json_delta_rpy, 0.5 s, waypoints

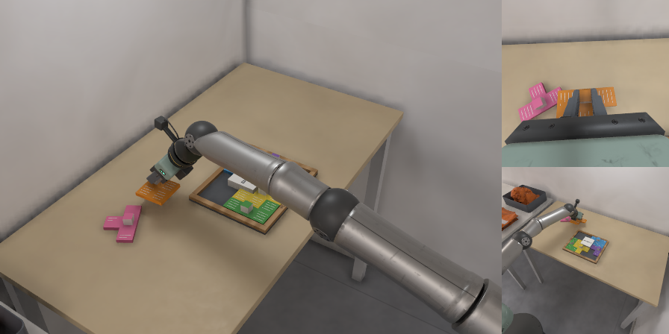R 918 -65 74, 67 5 -74, 8 -100 0, 21. Base. Camera 130 688 965, 43 -64 -63, -83 -55 -1

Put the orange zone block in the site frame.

{"arm": {"position": {"x": -75.5, "y": -73.0, "z": 16.8}, "rotation": {"roll": 0.1, "pitch": -0.2, "yaw": -2.6}, "grip": 0.00}, "base": {"forward": 0.0, "left": 0.1, "turn_left": 0.0}}
